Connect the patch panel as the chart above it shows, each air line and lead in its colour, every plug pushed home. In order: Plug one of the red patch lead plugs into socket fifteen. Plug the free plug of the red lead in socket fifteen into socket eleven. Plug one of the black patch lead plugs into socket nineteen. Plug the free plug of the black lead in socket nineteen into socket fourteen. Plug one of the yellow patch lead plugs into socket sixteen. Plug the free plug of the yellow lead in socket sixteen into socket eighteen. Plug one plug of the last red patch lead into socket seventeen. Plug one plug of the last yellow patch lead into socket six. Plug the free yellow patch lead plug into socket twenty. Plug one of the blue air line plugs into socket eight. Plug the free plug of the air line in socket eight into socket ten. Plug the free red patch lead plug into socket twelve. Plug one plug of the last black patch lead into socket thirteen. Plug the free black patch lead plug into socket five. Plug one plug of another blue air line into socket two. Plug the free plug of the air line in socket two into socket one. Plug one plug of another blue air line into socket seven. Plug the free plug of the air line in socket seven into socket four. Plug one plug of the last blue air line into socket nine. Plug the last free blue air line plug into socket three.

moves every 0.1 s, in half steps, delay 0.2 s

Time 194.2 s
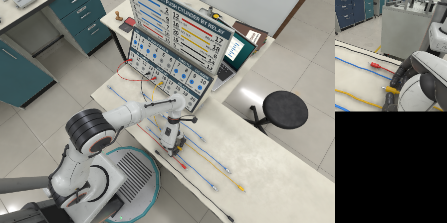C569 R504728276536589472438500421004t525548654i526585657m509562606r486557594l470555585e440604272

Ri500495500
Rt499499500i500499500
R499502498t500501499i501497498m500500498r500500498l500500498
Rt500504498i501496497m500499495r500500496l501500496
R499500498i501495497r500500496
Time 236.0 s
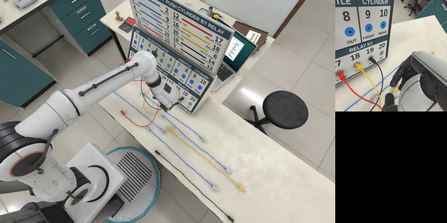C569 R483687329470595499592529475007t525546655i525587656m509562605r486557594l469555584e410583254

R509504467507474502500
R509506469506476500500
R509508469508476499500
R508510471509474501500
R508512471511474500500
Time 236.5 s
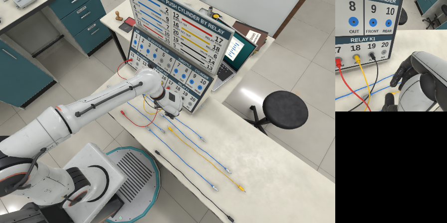C569 R486689321468595497595532501007t525546655i525587656m509562605r486557594l469555584e407581246

R509512473510476498500
R508514471512476498500
R507516474513478499500
R506516476513480499500
R503516480515482499500
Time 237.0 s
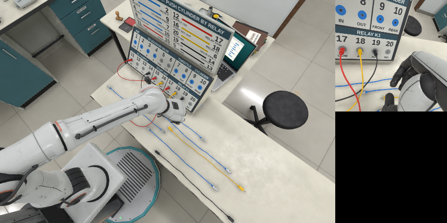C569 R488693313469595498591530528007t525546655i525587656m509562605r486557594l469555584e405580241

R504516483515484499500
R505516485513486499500
R503518486513488499500
R501516487513488499500
R501516487513490499500
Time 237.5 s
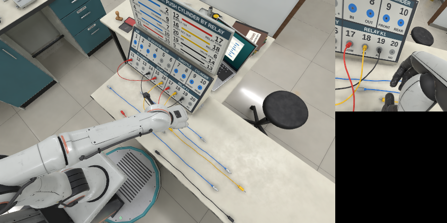C569 R489698309469595505585525546007t525546655i525587656m509562605r486557594l469555584e406580239

R502516489513490499500
R501516491513492499500
R499516492513492499500
R501516491513492499500
R503516490511492500500
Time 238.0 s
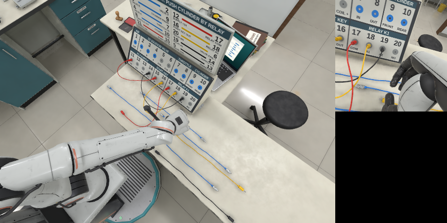C569 R490703307469594512580519557007t525546655i525587656m509562605r486557594l469555584e409580239

R501518491511492502500
R499518492513490499500
R499520492515490499500
R501522491515492499500
R503526490515492501500
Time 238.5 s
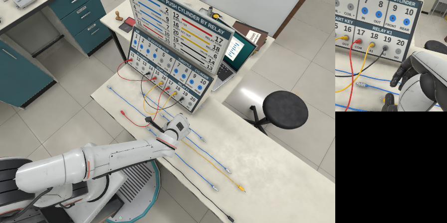C569 R490708305468593520575511566007t525546655i525587656m509562605r486557594l469555584e415582239

R501530491515490501500
R501542491513490499500
R502554493511492500500
R500552496506496500500
R499538498
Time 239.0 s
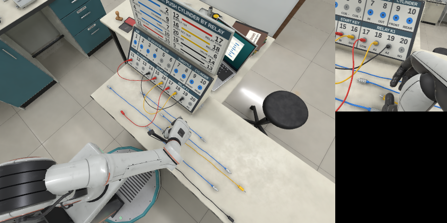C569 R491717304466590529568502573007t525546655i525587656m509562605r486557594l469555584e427586240

R497520499502500499500
hold
hold
hold
hold
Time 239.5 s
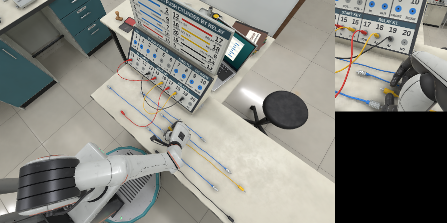C569 R491724304466589531567500574007t525546655i525587656m509562605r486557594l469555584e432588241

hold
R498500501
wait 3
R497500499498502501500
R497502499498504501500
R497502499498506501500
R497502499496506501500
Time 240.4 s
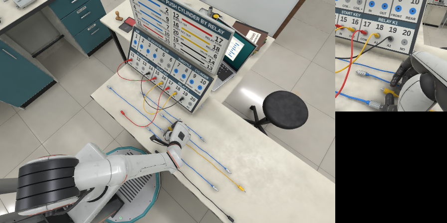C569 R491725304466589530568501574007t525546655i525587656m509562605r486557594l469555584e432588241

R497504499497506503500
R496506500497506503500
R495504498
R496502495498500501500
R496502495
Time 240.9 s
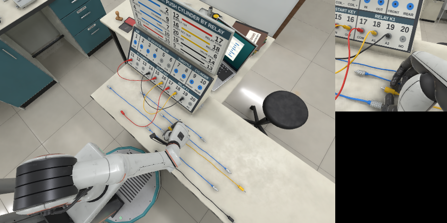C569 R490726304465589530572505570007t525546655i525587656m509562605r486557594l469555584e431588242

hold
hold
R499500498
hold
hold
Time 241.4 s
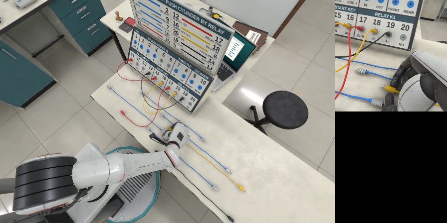C569 R489727303465589529572505570007t525546655i525587656m509562605r486557594l469555584e431588242

hold
hold
Rt500502500i500499500r500500499
Rt500505498i500496498m500500498r500501497l501500498
Rt500502499i500498499m500499500r500500499l501500500
